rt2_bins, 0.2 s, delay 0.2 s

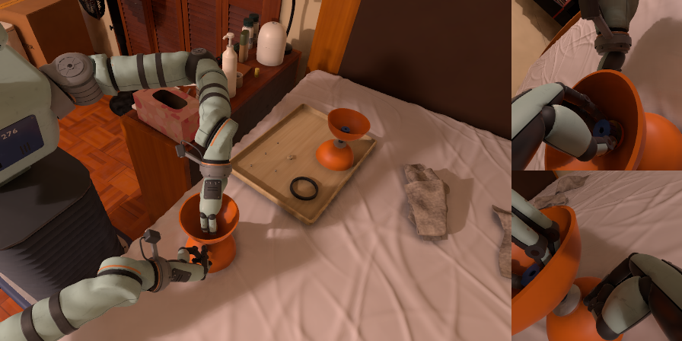R 614 119 53, -27 85 -45, 94 13 -33, 0, tips 18 37 67, 15 38 104, 5 37 62. L 606 154 114, 0 0 -100, -55 83 0, 18, tips 14 -24 104, 18 -55 105, 3 -53 104. Base. Camera 837 -127 687, -29 61 -74, 85 52 9

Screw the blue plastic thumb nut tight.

0 128 128 128 128 128 128 255 128 128 128 128 128 128 128 128 128 128 128 128 128 127 113 246 128 128 128 128 128 128 128 128 128 128 128 128
